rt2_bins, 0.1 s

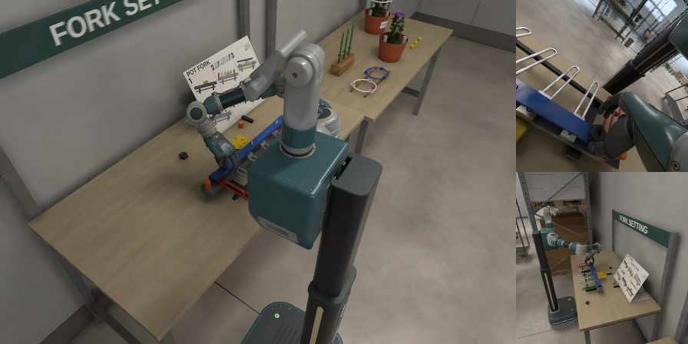R 415 -205 111, 0 0 -100, -100 9 0, 54, tips 14 10 125, 24 79 125, 6 79 126, -10 40 64, -21 39 59. Base. Camera -217 601 1074, 38 -61 -70, -85 -53 0

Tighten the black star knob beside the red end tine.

0 125 123 128 128 128 128 126 128 128 128 128 128 128 128 128 128 128 128 129 128 128 128 128 128 128
